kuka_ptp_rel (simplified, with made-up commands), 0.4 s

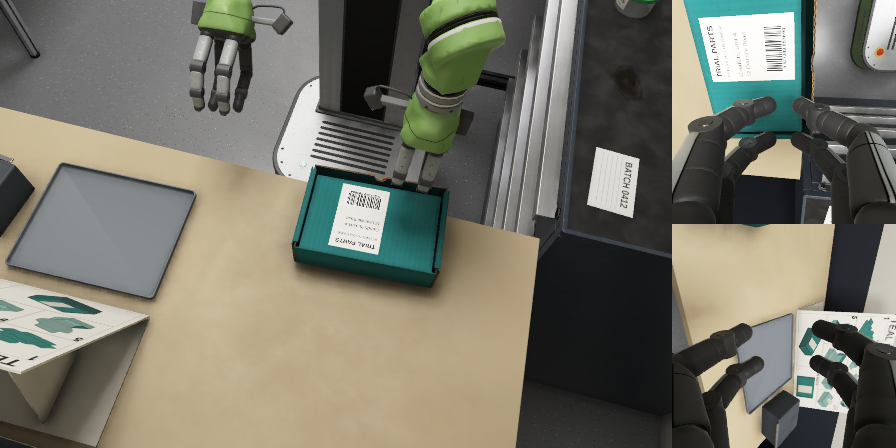R joints -16 -39 71 90 16 -86 35, 554 -105 188, 76 6 -64, 64 5 77, 51, tips 18 -34 143, 18 33 146, -18 32 146, -18 -28 147. L joints 1 -2 84 30 54 -136 51, 566 192 151, 9 -5 -99, -100 1 -9, 13, tips 18 15 147, 18 -15 146, -18 -15 146, -18 15 147. Torso joints 707. Base. Camera 1036 190 841, -45 -11 -88, -26 96 2

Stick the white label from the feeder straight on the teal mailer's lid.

R: PTP_REL {A1 -0.04, A2 -1.21, A3 2.10, A4 -1.25, A5 -0.23, A6 0.45, A7 -0.09}
R: GRIP(51.3)
L: PTP_REL {A1 12.04, A2 -4.27, A3 3.04, A4 6.41, A5 11.15, A6 -7.30, A7 -9.69}
SET_torso({t1 -2.3})
